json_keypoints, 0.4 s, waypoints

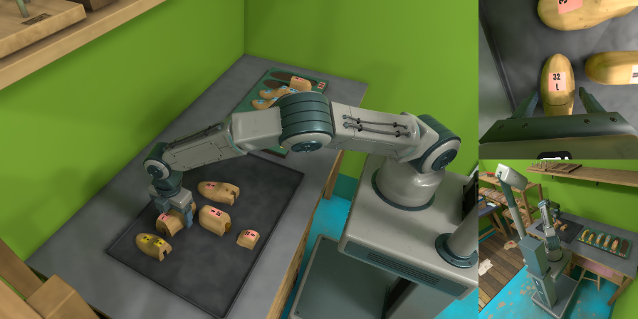R 608 317 27, 0 0 -100, -100 6 0, 82. Base. Camera 202 727 802, 31 -63 -71, -90 -44 0
{"arm": {"points": [608.6, 316.8, 147.1, 659.2, 313.9, 27.0, 557.6, 319.7, 27.2]}, "base": [0.0, 0.0, 0.000]}

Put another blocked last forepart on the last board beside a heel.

{"arm": {"points": [609.1, 316.2, 142.4, 660.0, 313.4, 22.4, 558.3, 319.1, 22.5]}, "base": [0.2, 0.0, 0.000]}
